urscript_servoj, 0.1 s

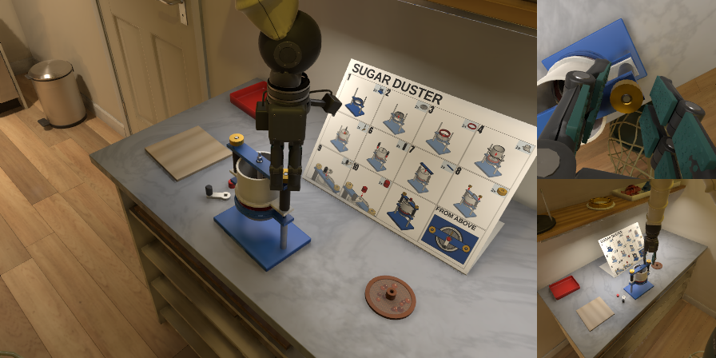R joints 142 1 -37 128 49 -28 -3, 495 -494 213, 0 0 -100, -96 -29 0, 40. Torso joints 774. Base. Camera -46 -654 680, 72 25 -65, 33 -94 0
servoj([2.4839, 0.0245, -0.6543, 2.2357, 0.8468, -0.4960, -0.0608])
rq_move(163)
set_torso([0.774])
set_base([0.000, 0.000, 0.0000])

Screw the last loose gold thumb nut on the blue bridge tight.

servoj([2.5459, 0.1084, -0.6004, 2.2353, 0.6355, -0.4232, -0.3827])
set_base([0.000, 0.000, -0.0002])
